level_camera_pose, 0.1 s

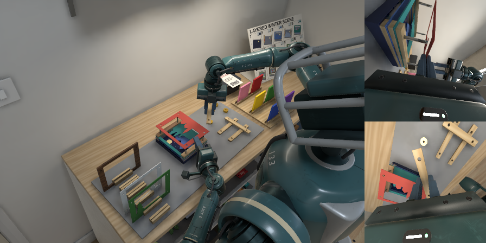R 132 740 842, 0 100 0, 99 0 -11, 17. L 77 791 725, -27 0 96, 0 -100 0, 1. Base. Camera 1694, 2 69 72, 100 -3 0
R533685460500600500599500489017 L519698431473500596500400500001 B500500500

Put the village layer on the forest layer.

R527685458500600500597500476000 L519698431473500596500400500000
